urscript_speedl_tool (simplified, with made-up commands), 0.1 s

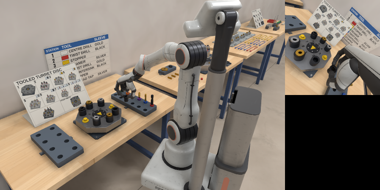R -99 710 1202, 1 100 0, -83 1 55, 13, tips 24 43 155, 27 91 156, 9 64 89, -15 61 79, -31 59 72. Base. Camera 855, 0 50 87, 100 -1 0

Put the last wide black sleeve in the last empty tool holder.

speedl(in_tool([0.164, 0.033, -0.077, -0.05, -0.01, 0.40]), a=5)
rq_move(255)
set_thumb([0.000, 0.000, 0.000])
set_index([0.000, 0.000, 0.000])
set_middle([0.000, 0.000, 0.000])
set_ring([0.000, 0.000, 0.000])
set_little([0.000, 0.000, 0.000])
set_base([0.000, 0.000, 0.00])
